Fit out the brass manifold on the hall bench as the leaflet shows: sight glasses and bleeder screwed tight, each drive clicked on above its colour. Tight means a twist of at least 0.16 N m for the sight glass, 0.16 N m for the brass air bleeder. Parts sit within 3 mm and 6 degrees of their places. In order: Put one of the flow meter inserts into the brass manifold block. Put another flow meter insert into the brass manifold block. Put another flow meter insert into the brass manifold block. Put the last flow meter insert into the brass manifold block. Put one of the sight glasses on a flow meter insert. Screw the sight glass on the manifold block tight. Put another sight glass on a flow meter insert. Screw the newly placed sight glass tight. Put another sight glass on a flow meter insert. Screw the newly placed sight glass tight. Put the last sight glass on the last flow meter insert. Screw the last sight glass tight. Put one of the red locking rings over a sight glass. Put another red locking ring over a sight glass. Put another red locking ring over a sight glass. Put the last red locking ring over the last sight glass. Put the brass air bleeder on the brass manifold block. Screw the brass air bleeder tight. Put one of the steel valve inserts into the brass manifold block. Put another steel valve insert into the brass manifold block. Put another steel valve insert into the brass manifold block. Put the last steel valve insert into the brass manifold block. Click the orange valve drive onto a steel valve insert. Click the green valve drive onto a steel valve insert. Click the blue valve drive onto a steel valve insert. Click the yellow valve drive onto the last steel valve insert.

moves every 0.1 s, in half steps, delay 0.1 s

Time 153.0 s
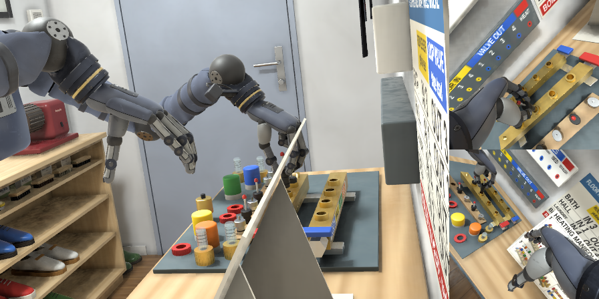C512 R467550448500600500600500509096t515488623i521606624m504606625r487607622l472604602e397517380 L520575519500600500411500545013t515468624i524439625m506440625r490458556l478458551e448553586

hold
hold
hold
hold
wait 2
L500504503497500502500
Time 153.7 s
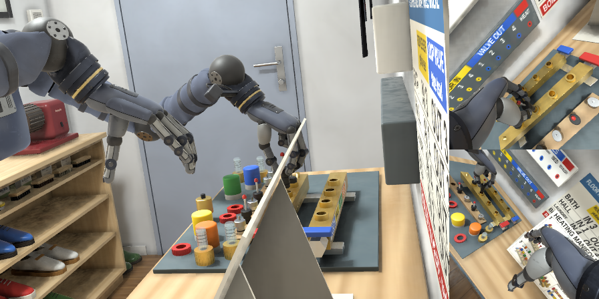C512 R467550448500600500600500509096t515488623i521606624m504606625r487607622l472604602e397517380 L520575519500600500411500545013t515468624i524439625m506440625r490458556l478458551e447553586

L501508504494500505500
L500512503t500486496r499499499
L498514501
L500514500
L500510500
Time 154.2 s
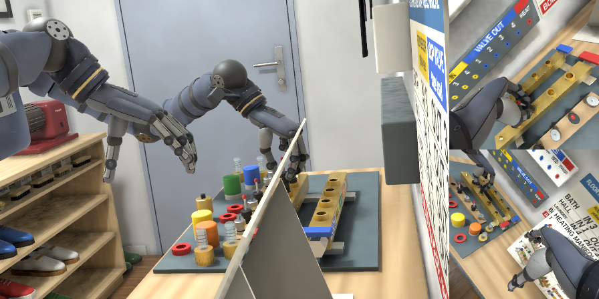C512 R467550448500600500600500509096t515488623i521606624m504606625r487607622l472604602e397517380 L520577520498600497411499545013t515468624i523440625m506440625r490457556l478458551e446554587

L500506500
hold
hold
hold
L499510498
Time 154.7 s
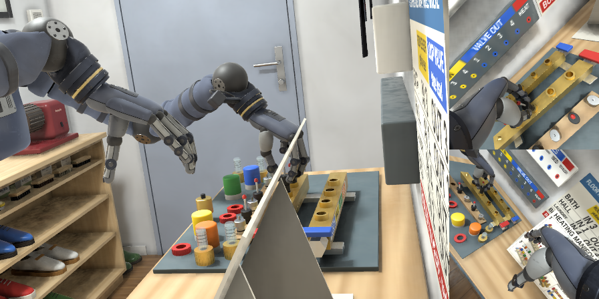C512 R467550448500600500600500509096t515488623i521606624m504606625r487607622l472604602e397517380 L520579520498600498411499545013t515468624i523440625m506440625r489457556l478458551e446555587

L499524498
L498528501
L500526503t500489497i499506498m500505498
L501514502t500496499i500502499m500502499
L498506501501498502500t500501500i500499500m500499501
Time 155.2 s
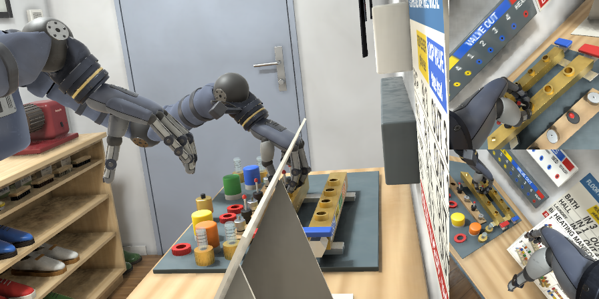C512 R467550448500600500600500509096t515488623i521606624m504606625r487607622l472604602e397517380 L520584520498600497411500545013t515468624i524440625m506440624r489457556l478458551e445556587

Lt500502500i500498500m500497501
L500500500t500503500i500497500m500496501
L500486500t500504500i500496500m500494501
L500466503t500506500i500492500m500489501r500502504l501502502
L492438509i500494500m500493500r500501503l500501503
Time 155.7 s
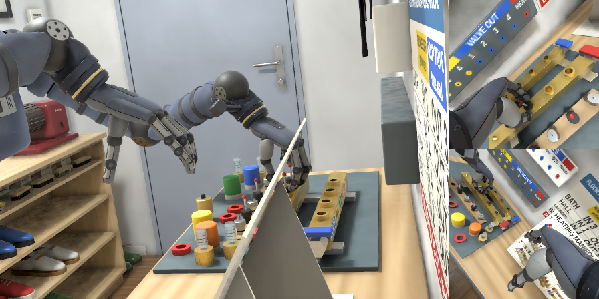C512 R467550448500600500600500509096t515488623i521606624m504606625r487607622l472604602e397517380 L520580520498600498410499544026t515474625i524434625m506433625r490458557l478459552e446555587

L480422517502500499500r500501506l501502506e513474523
L465436539
L452468559502500499500l500500503
L446514564502502499500r500500502l500500502
L451546557502502499500r500500502
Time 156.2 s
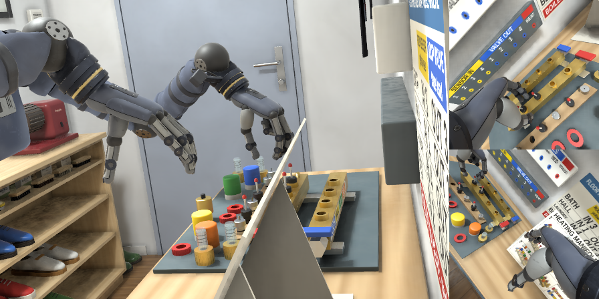C512 R467550448500600500600500509096t515488623i521606624m504606625r487607622l472604602e397517380 L511568529500600499410500544032t515477624i524430625m506429625r490459563l478461558e445552596

L469552536r500500502
L488542514r500500502l501500501
L497524502
Lr500501501
hold
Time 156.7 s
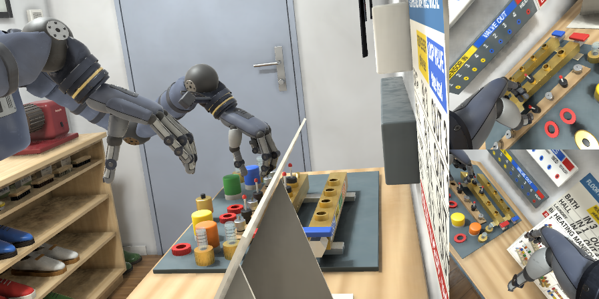C512 R467550448500600500600500509096t515488623i521606624m504606625r487607622l472604602e397517380 L506578536500600499411500545032t515477624i524430625m506429625r490459566l479461560e435557605

L500500500
hold
L500500500502500499500
hold
hold
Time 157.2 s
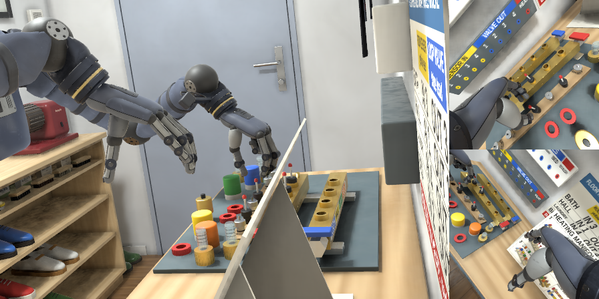C512 R467550448500600500600500509096t515488623i521606624m504606625r487607622l472604602e397517380 L506578536500600500411500545032t515477624i524430625m506429625r490460566l479461560e435557605

L502510499
L502524499
L499538498
L499546498
L500542500
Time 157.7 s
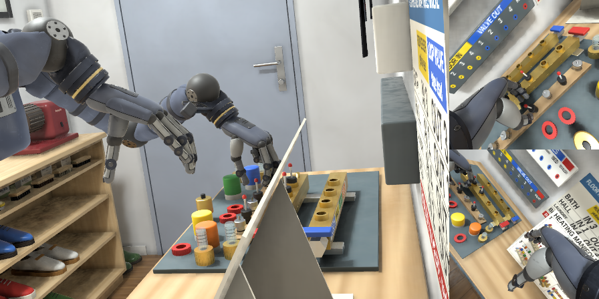C512 R467550448500600500600500509096t515488623i521606624m504606625r487607622l472604602e397517380 L506585536500600500411500545032t515477624i524430625m506429625r490460566l479461560e434559605

L500530500
L502518499
L502508499
L500504500
hold
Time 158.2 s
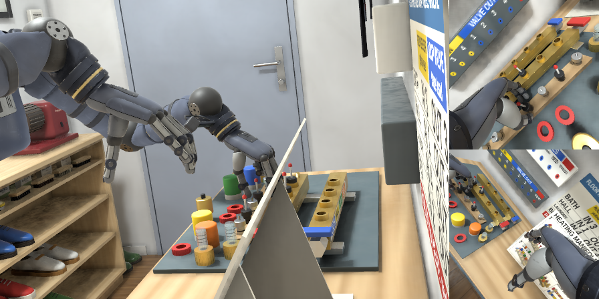C512 R467550448500600500600500509096t515488623i521606624m504606625r487607622l472604602e397517380 L506591536500600500411500545032t515477624i524430625m506429625r490460566l479461560e431561604

hold
Lt500495500i500503500m500504500
Li500504500m500505500
Lt500495500i500504500m500505500
Lt500495500i500504500m500505500
Lt500496500i500504500m500505500
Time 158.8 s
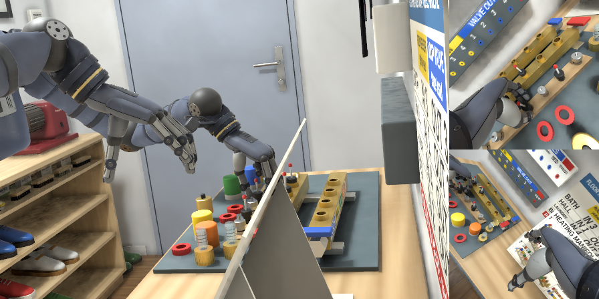C512 R467550448500600500600500509096t515488623i521606624m504606625r487607622l472604602e397517380 L506591536500600500411500545023t515472625i524434625m506434625r490460566l479461560e431561604

Lt500496500i500504500m500505500
Lt500500499i500504500m500501500
Li500504500
Li500505500
L500498500t500496499i499501499m500503499
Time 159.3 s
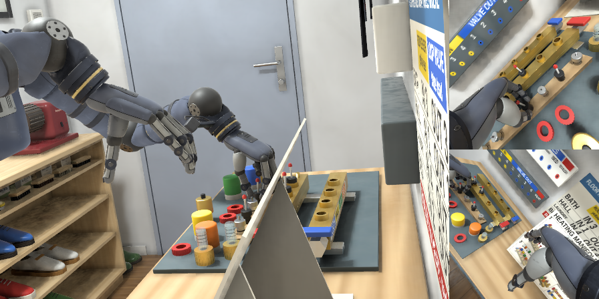C512 R467550448500600500600500509096t515488623i521606624m504606625r487607622l472604602e397517380 L506591536500600500411500545016t515470624i524439625m506438626r490460566l479461560e431561604

L500494500t501490498i499501499m500505498r500500498l500500498
L501490502t501492499m500503499r500500497
L501486502t501492498i500503499m500504498r500500497l501500497
L500482500t501491498i499504499r500500497
L498480501m500505498r500500497l501499497
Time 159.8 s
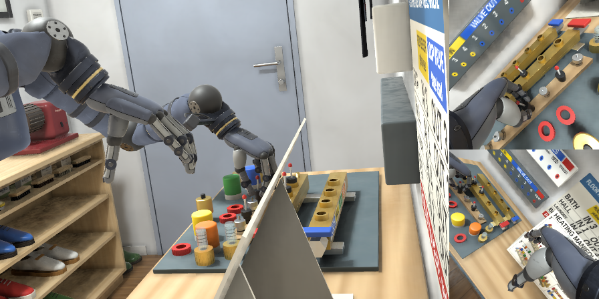C512 R467550448500600500600500509096t515488623i521606624m504606625r487607622l472604602e397517380 L506589536500600500411500545014t515468624i524439625m506438625r490460563l479461557e432561604

L497474500r500500497
L499468496500502500500r500499497l500500498
L506454475500506500500r500499497l500500498
L515440451500510500500
L521444431501512502500
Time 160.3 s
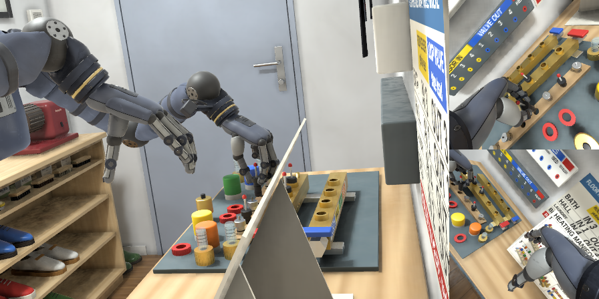C512 R467550448500600500600500509096t515488623i521606624m504606625r487607622l472604602e397517380 L507580534501600500412500547014t515468624i523439625m506439625r490459559l479460553e436558603

L524454419501512502500t500491497r500499498l500499499
L525468411500512500500
L526480412499512498500
L523500425499510498500i500505498r500499499l500499499
L517516442499508498500t500489497m500506498
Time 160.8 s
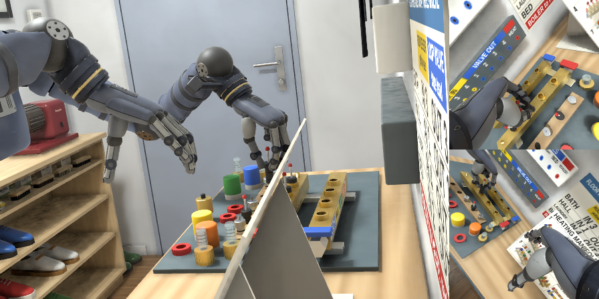C512 R467550448500600500600500509096t515488623i521606624m504606625r487607622l472604602e397517380 L513569512500600500418500557014t515468624i523439625m506438625r490458556l478459552e449552584

L509526468t500488496i499506498m500507497r500499499
L504526489t501487496
L500518500t501489497i499504499m499506498
Lt500492498m499505498
hold
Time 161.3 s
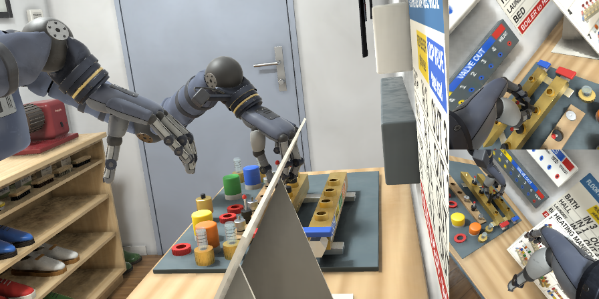C512 R467550448500600500600500509096t515488623i521606624m504606625r487607622l472604602e397517380 L516575503500600500420500560013t515468624i524440625m506439625r490457556l478458551e450552577

hold
hold
hold
hold
L496504501499500498500
L493508500496502495500
